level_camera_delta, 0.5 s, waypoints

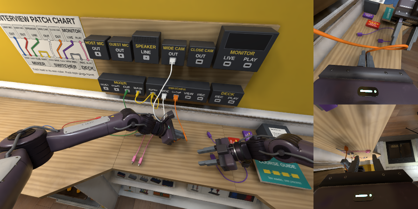R 185 553 252, -81 57 11, -14 0 -99, 40. L 124 556 359, 81 58 11, 14 0 -99, 3. Base. Head -2 44. Camera 655, 0 70 72, 100 0 0

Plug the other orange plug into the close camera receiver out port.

R500500500 L483468449500516500498 B500500500
